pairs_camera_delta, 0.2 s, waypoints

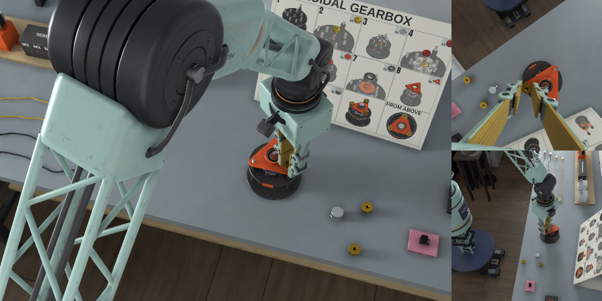R 138 23 1236, 5 52 85, -53 -71 47, 24. Camera 1204, -6 -51 -86

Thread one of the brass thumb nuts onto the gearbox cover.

position x=+1 y=+0 z=+1 rotation rx=+1.5 ry=+11.0 rz=+17.8 grip=-11
